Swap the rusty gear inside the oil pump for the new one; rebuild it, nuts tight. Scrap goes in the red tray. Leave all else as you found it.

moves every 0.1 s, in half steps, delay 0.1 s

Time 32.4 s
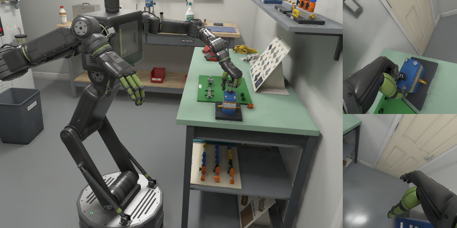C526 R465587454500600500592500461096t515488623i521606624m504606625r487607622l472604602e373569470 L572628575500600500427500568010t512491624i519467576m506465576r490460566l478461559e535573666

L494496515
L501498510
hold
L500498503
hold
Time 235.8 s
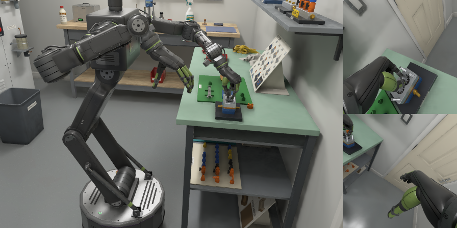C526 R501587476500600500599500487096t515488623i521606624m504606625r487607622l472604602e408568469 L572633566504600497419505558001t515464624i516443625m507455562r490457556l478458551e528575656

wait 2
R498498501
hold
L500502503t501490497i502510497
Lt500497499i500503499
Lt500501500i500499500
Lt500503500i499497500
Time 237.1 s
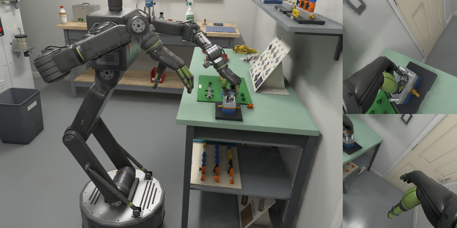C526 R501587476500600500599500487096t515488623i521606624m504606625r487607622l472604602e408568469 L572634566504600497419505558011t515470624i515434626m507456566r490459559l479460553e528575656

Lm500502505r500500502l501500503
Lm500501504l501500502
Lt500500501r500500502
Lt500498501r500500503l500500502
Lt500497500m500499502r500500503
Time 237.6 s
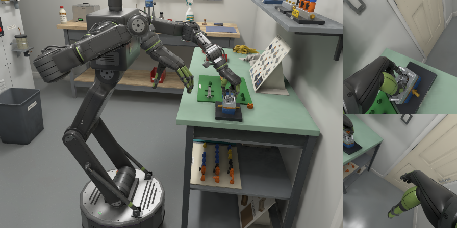C526 R501587476500600500599500487096t515488623i521606624m504606625r487607622l472604602e408568469 L572634566504600497419505558016t515476625i515434626m506457572r490459563l479461558e528575656

Lt500496500r500500504
L498498501r500501504
L498484501t500499500
L500466503r500501502
L500446503r500500499e504466505
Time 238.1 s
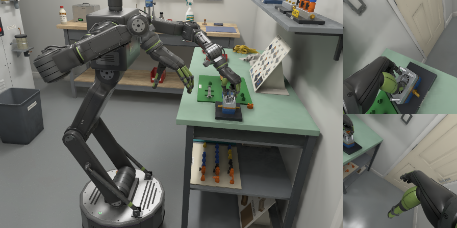C526 R501587476500600500599500487096t515488623i521606624m504606625r487607622l472604602e408568469 L572632566504600497419505558012t515472625i515434626m506457574r490460568l478461559e528574656

L497436503
L497444503r500500498
L497460503
L498478501
hold
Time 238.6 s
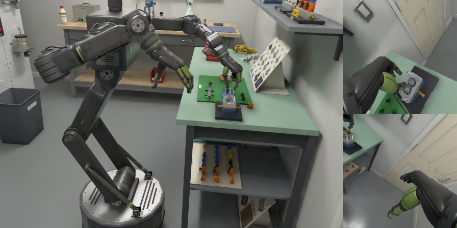C526 R501587476500600500599500487096t515488623i521606624m504606625r487607622l472604602e408569469 L572619566504600497419505558012t515472625i515434626m506457574r490460566l478461559e529567657

hold
hold
L497496503
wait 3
Lt500501500i500498500m500500501
Lt500510502i500488502m499499512
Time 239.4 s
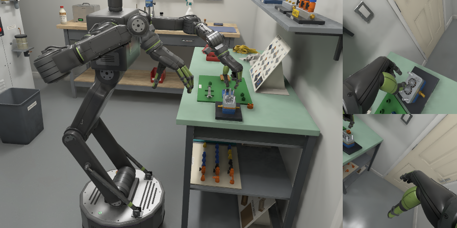C526 R501587476500600500599500487096t515488623i521606624m504606625r487607622l472604602e408569469 L572619566504600497419505558013t515473625i515433626m506457574r490460566l478461559e529566657

Lt500523502i501476502m498487534
Lt500533499i504469499m499458546
Lt500529497i508474497m500446537
Lm502452516
Lt500508498m502473502
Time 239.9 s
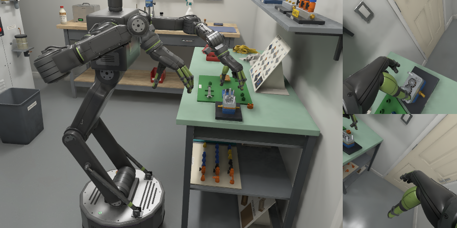C526 R501587476500600500599500487096t515488623i521606624m504606625r487607622l472604602e408569469 L572619566504600497419505558094t515509624i522397625m505405626r490460566l478461559e529566657

Lm501489499
hold
hold
L501498526500498500500t500489501i501511500m500512500
L504498551500494500500
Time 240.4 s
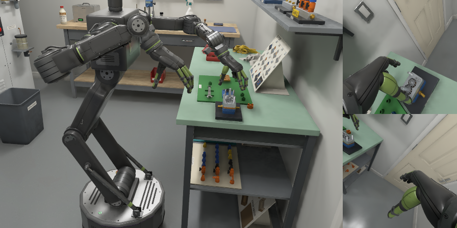C526 R501587476500600500599500487096t515488623i521606624m504606625r487607622l472604602e408569469 L572619566504600497419505558096t515512623i523397625m506394625r490460566l478461559e529566657

L509498579500490500500t500493501i500510500m500511500
L511498595500488500500t500495500e488492570
L513498603500488503500m500501500
L512498605500488503500t500492501i500502500m500502500r500500498l501500499
L512502605501488502500t500499500i500499500m500501500r500500499l501500500
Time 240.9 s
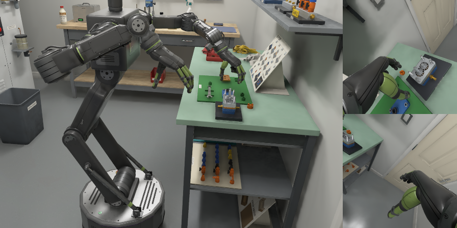C526 R501587476500600500599500487096t515488623i521606624m504606625r487607622l472604602e408569469 L576619592503600498413504549074t515498625i524409626m506407625r490460566l479461559e524566678

L511506603501488502500t500495500i500502500m500504500r500500499
L511514603501488502500t500500499i500501500m500501500r500500501l500500501e469500565
L512518602501486502500t500494500i500504500m500503500r500500499l500500499e466498562
L513520603501486502500t500503500i500498500m500499500r500500501l500500501e463502559
L512522602500488503500e461510556
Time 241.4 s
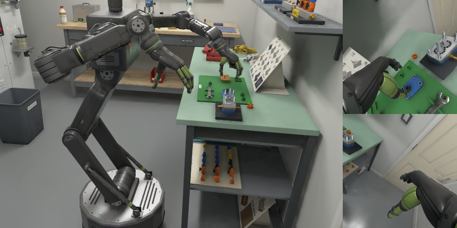C526 R501587476500600500599500487096t515488623i521606624m504606625r487607622l472604602e408569469 L579622617503600499408503539067t515493625i524412626m506410625r490460565l479461559e518566693

L512524602498488501500l500500501e461510550
L512524602500488500500e462504545
L511524603501488502500
L513522603501486502500
L512524602501486502500
